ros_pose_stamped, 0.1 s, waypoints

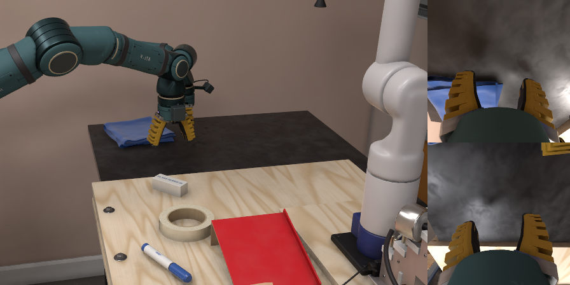R 664 10 49, 0 0 -100, 98 17 0, 67. L 727 169 25, -1 1 -100, 10 -100 -1, 68. Camera 366 -1428 629, 26 89 -37, 96 -27 3
right_pose: {position: {x: 0.6641, y: 0.0096, z: 0.0486}, orientation: {x: -0.643, y: -0.766, z: -0.001, w: 0.002}}
right_gripper: {position: 0.0673}
left_pose: {position: {x: 0.7274, y: 0.1695, z: 0.0250}, orientation: {x: -0.999, y: -0.050, z: 0.003, w: 0.003}}
left_gripper: {position: 0.0677}

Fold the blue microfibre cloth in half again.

right_pose: {position: {x: 0.6639, y: 0.0092, z: 0.0490}, orientation: {x: -0.642, y: -0.767, z: -0.002, w: 0.002}}
right_gripper: {position: 0.0663}
left_pose: {position: {x: 0.7216, y: 0.1711, z: 0.0250}, orientation: {x: -1.000, y: 0.011, z: 0.000, w: -0.002}}
left_gripper: {position: 0.0629}
